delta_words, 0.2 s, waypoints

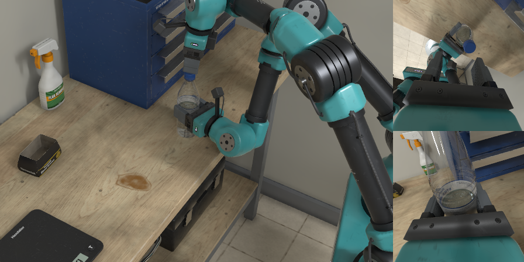R 32 1076 1352, -71 -1 70, 70 0 71, 59. L 41 890 1315, -9 99 7, 18 -6 98, 60. Camera 1172, 4 65 76, 100 -6 0

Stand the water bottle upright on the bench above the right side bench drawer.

R down 7 close 8 L right 5 up 9 near 35 tipaway 4 tipleft 6
